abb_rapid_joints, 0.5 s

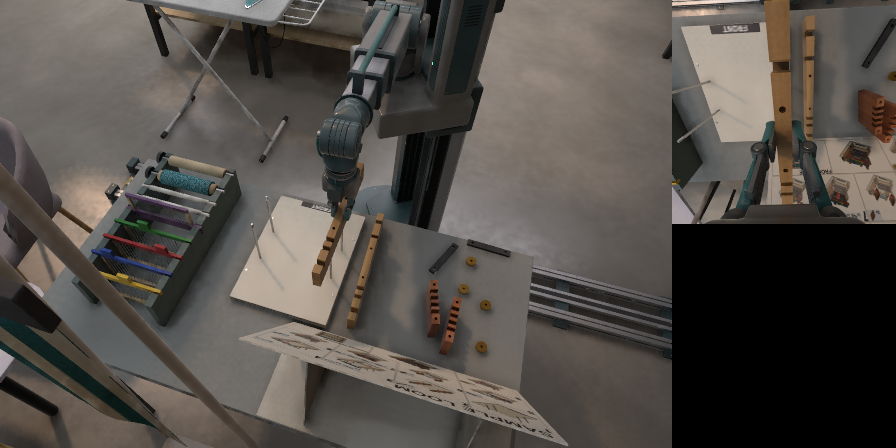R joints -62 101 79 79 0 -101 3, 335 534 239, -1 0 -100, -85 52 1, 17. Torso joints 704. Base. Camera 491 1188 1109, -13 -58 -81, -97 22 -1
MoveAbsJ [-61.8,101.4,79.1,79.1,0.3,-101.5,3.2], vmax, fine, tool0;
g_MoveTo 17.4;
Set_torso [704.2];
Set_base [0.0,0.0,0.0];

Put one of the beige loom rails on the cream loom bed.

MoveAbsJ [-61.1,101.0,79.2,79.2,0.2,-101.0,2.3], vmax, fine, tool0;
g_MoveTo 0.0;
Set_base [-0.1,0.1,0.0];
